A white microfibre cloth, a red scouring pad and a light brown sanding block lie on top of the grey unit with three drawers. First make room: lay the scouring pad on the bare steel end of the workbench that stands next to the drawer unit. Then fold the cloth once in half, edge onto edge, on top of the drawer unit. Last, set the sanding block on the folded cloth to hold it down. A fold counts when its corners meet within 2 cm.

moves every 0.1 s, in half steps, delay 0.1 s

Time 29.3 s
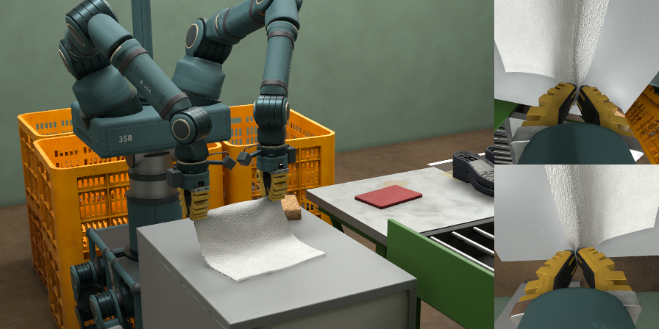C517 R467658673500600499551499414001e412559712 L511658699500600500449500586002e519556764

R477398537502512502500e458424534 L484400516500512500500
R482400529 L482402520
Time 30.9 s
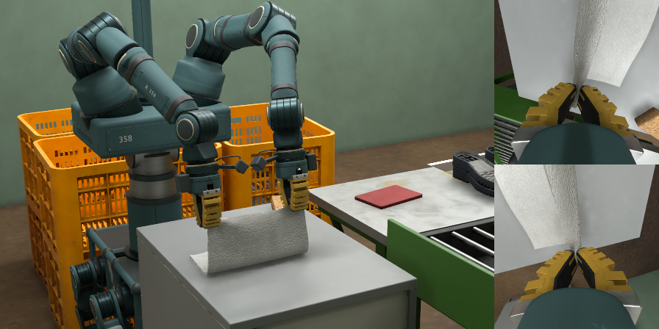C517 R477660648510598481542479412001e419573710 L523660670509598480458522588002e514574754

R483538537517500508500 L483542537517500508500
R488528530513500506500 L486528530513500506500
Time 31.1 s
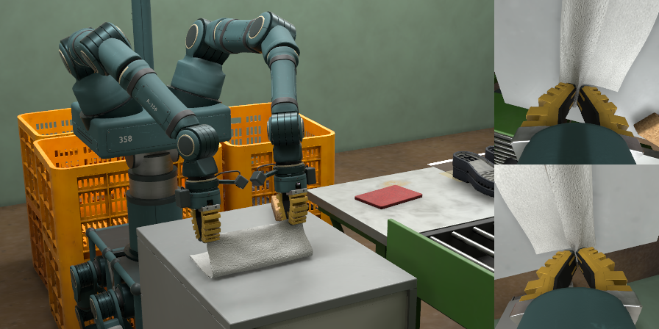C517 R475667651507599486543485411001e419577710 L521667672506599487457515589002e514578754

R492516515509500505500 L492516515
hold
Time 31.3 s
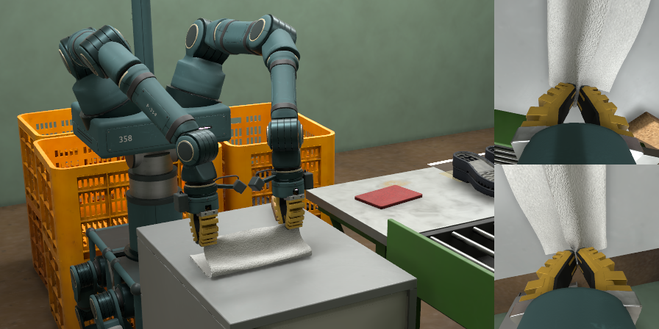C517 R474670655504600492543491410001e419579709 L519670676504600492457509590002e514580753

hold
hold
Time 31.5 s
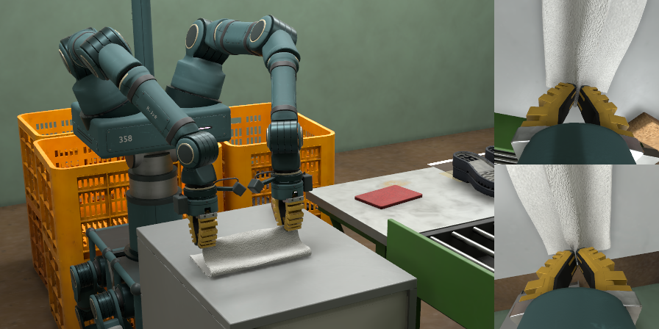C517 R473670655503600493543492410001e419579709 L519671676504600492457508590002e514580753

hold
R495508509502500500500 L493506511504500501500
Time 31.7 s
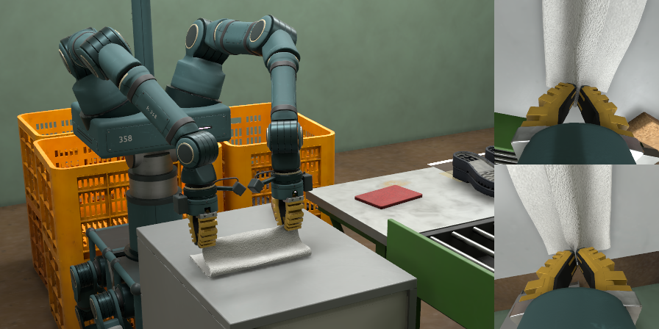C517 R473670655503600493543492410001e419579709 L519670676504600492457509590002e514580753

R491514521504500501500 L487512522506500503500
R486520528506500503500 L484518530506500503500
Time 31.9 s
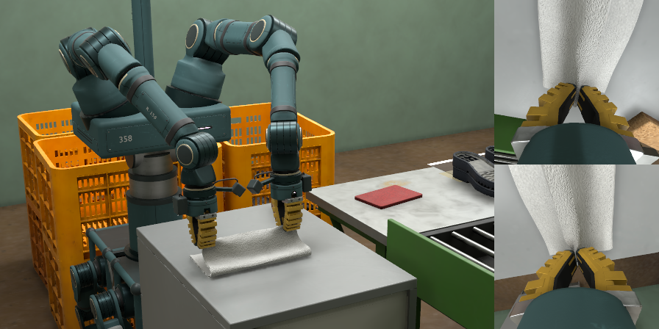C517 R473671656503600494543493410001e419579709 L518671678503600494457506590002e514580753

R484522528507498505500 L484522532508498503500
R485522526506498503500 L486522530506498503500
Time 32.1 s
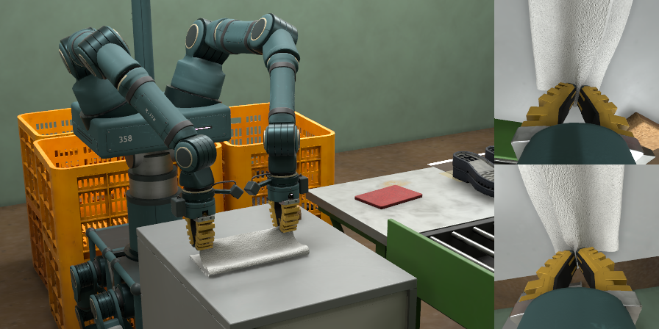C517 R471674659502600496543496410001e418579709 L517673681502600497457504590002e515579754

R489518522504498501500 L487520524504500503500
R494514513504500501500 L492514517504500501500
